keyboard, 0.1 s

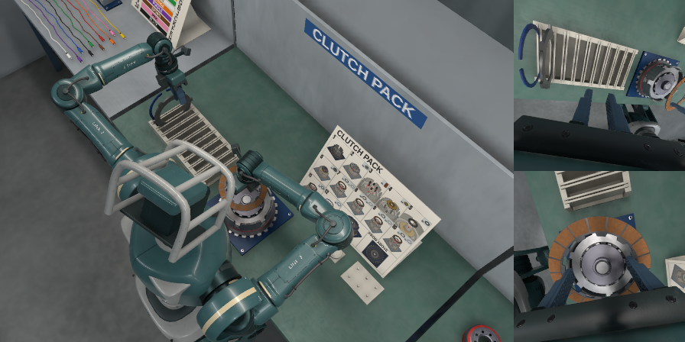R -55 1299 659, -14 98 16, 77 0 63, 86. L -264 1204 939, 16 97 -20, 61 -26 -75, 24. Base. Camera 2328, -1 88 48, 100 1 0

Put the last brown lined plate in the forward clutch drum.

R> d3 f11 s3 k2 l2 z3 L> a13 f7 w18 i2 j2
